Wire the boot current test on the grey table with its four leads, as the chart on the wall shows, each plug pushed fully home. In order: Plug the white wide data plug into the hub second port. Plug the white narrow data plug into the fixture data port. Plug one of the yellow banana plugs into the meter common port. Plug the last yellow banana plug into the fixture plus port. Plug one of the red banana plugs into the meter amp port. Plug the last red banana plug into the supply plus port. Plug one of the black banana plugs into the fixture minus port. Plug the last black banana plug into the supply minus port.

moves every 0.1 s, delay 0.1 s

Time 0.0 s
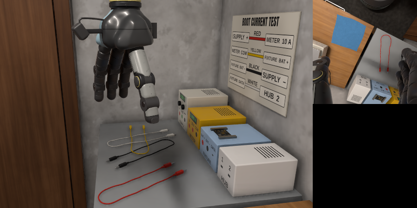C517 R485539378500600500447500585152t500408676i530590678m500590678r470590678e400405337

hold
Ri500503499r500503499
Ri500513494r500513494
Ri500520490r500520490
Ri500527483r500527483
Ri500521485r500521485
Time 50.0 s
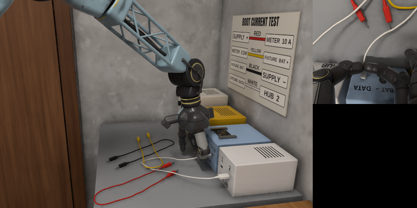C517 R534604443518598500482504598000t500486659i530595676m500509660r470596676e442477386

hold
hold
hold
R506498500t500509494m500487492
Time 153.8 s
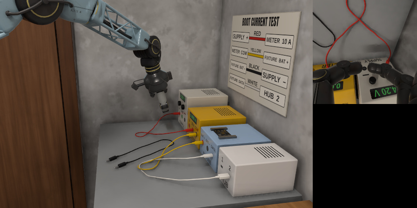C517 R507588521525594524484479596009t500483657i530623659m500515660r470625657e426486416

hold
hold
R500500500500501500500t500499500
R496501497499506502500t500496500m500503500
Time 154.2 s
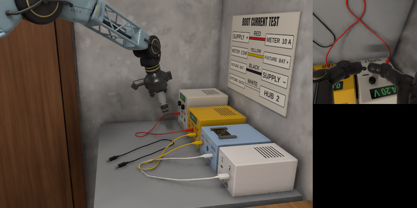C517 R507588522525594524484479597009t500483657i530623659m500515660r470625657e426486416

R491503493499512504500
R483504487499519506500
R476505481498525507500
R472506475498528507500
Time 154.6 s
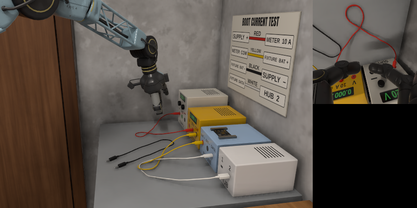C517 R500590516522596516512481597016t500479658i530623659m500518660r470625657e421482418

R471506471499530508500
R472506469500531508500
R474506468500531506500
R475507468500531505500
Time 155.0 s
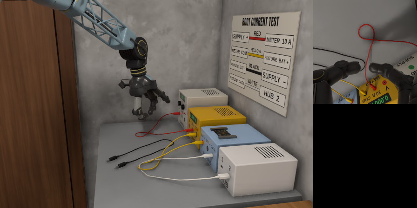C517 R488592503518598508556483581016t500479658i530623659m500518660r470625657e413472417

R477506467500532504500
R480507467499532504500
R481508466498532503500
R483508467496533502500
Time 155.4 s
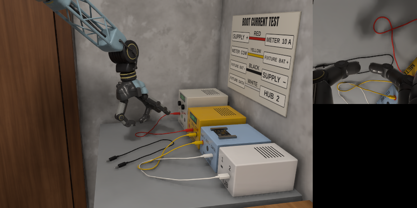C517 R479596489515599500588487545016t500479658i530623659m500518660r470625657e404464417

R482508468495533501500
R484508470494532501500
R485507470493532502500
R485508472492532503500
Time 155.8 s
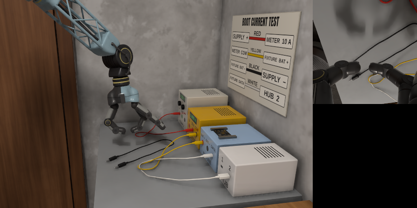C517 R472599475509599486600490498016t500479658i530623659m500518660r470625657e397463420

R484509476491532504500
R486510481491530505500
R489509486492526505500
R493508491494520504500
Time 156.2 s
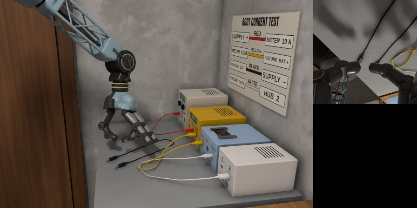C517 R466602466495596474589493456016t500479658i530623659m500518660r470625657e397468425

R495507495496514504500
R499504498498507502500
R500502499499502501500
hold
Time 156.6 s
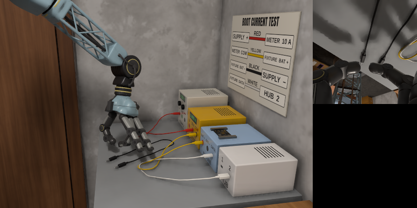C517 R464604465488595472583494444016t500479658i530623659m500518660r470625657e399472426

hold
hold
hold
R502507500500505500500
R504515500500510500500
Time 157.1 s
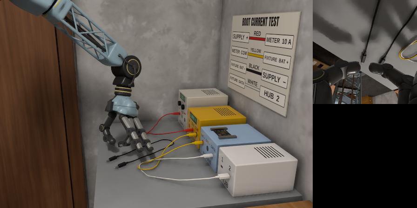C517 R464605465488595472583494444016t500479658i530623659m500518660r470625657e399472426

R503521500500509500500
R501522499500506500500
R500518499
R500513499
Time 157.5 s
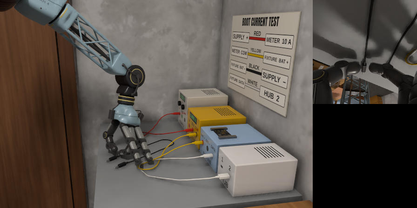C517 R465613465484595473575494435016t500479658i530623659m500518660r470625657e402477429

R500506500
hold
Rt500500501
hold
Rt500500502
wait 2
